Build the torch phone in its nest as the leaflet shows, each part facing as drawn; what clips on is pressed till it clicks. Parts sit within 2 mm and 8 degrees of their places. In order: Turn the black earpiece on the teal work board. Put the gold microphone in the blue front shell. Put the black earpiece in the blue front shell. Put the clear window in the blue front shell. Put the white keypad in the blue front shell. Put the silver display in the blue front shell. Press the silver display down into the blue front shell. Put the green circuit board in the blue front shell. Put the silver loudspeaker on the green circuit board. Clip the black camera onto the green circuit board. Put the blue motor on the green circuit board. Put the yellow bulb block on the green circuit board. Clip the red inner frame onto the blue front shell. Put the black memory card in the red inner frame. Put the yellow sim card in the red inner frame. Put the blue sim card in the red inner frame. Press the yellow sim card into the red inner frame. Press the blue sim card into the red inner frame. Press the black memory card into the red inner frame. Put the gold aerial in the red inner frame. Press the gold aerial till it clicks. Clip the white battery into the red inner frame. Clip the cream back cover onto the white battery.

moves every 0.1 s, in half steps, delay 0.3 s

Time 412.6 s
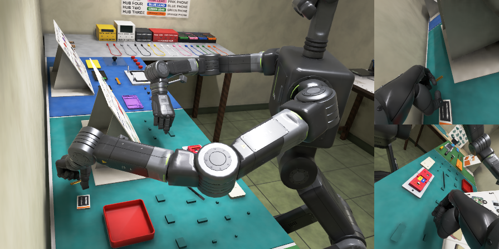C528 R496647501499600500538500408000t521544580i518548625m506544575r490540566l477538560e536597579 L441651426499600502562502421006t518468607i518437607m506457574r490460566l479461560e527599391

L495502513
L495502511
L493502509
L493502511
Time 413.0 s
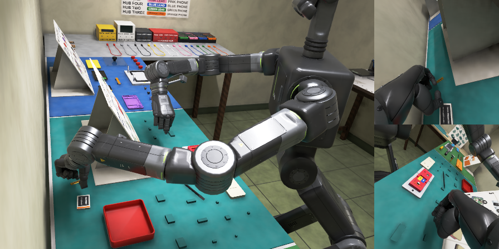C528 R496647501499600500538500408000t521544580i518548625m506544575r490540566l477538560e536597579 L440651427499600501562502422006t518468607i518437607m506457574r490460566l479461560e526599393

L495502511
L495502511
L495502509500498500500
L495502511
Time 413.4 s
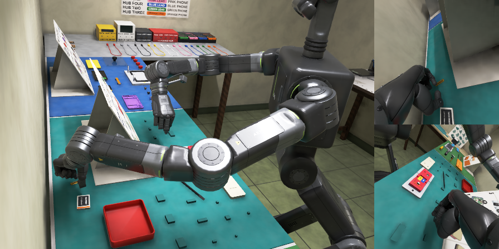C528 R496647501499600500538500408000t521544580i518548625m506544575r490540566l477538560e536597579 L438653429499600501562502422006t518468607i518437607m506457574r490460566l479461560e525599396

L495502511
L497504510
L497504510
L497504510
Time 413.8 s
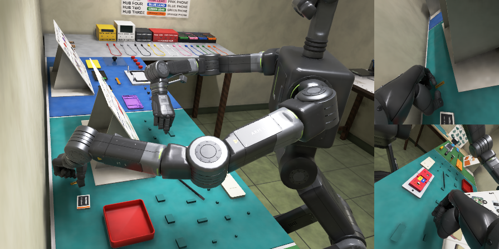C528 R496647501499600500538500408000t521544580i518548625m506544575r490540566l477538560e536597579 L437654431499600501563502422006t518468607i518437607m506457574r490460566l479461560e523599398

L497504510
L497504508
L499502508
L501500506
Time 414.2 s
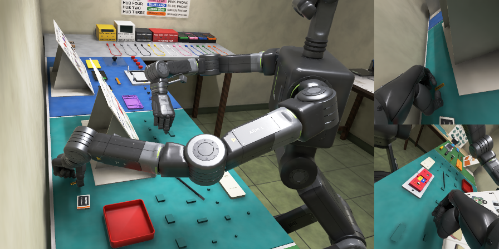C528 R496647501499600500538500408000t521544580i518548625m506544575r490540566l477538560e536597579 L436655433499600501563502422006t518468607i518437607m506457574r490460566l479461560e522600401

hold
hold
hold
L502500502
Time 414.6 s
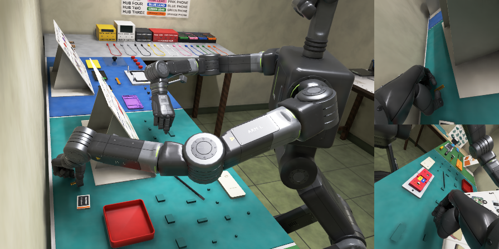C528 R496647501499600500538500408000t521544580i518548625m506544575r490540566l477538560e536597579 L435656434499600501563502422006t518468607i518437607m506457574r490460566l479461560e521600403

L502504502
L502506502
L502504502
hold
L504500502
L504500502
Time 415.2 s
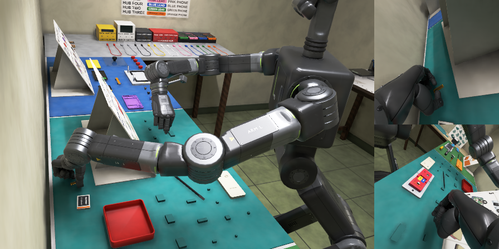C528 R496647501499600500538500408000t521544580i518548625m506544575r490540566l477538560e536597579 L435657434499600501563502422006t518468607i518437607m506457574r490460566l479461560e521600403

L502502500
hold
L502500502
L502500504
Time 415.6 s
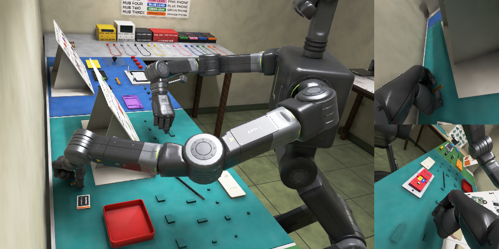C528 R496647501499600500538500408000t521544580i518548625m506544575r490540566l477538560e536597579 L435658434499600501563502422006t518468607i518437607m506457574r490460566l479461560e522601403

L504502504
L502496502
Li500500501
hold
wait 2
